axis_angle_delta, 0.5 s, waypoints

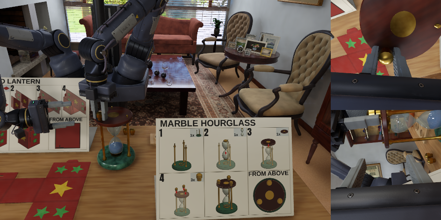R 474 -9 194, -29 96 0, 0 -1 -100, 70. L 511 113 213, 0 0 -100, 30 95 0, 24. Base. Camera 1221 332 615, -89 0 -46, -2 100 3

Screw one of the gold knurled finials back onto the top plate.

right position: 0.0 0.0 0.0
left position: -0.1 0.1 -0.1; rotation: 0.07 0.41 0.91 0.4; gripper: 3.9
base: 0.0 0.0 0.0
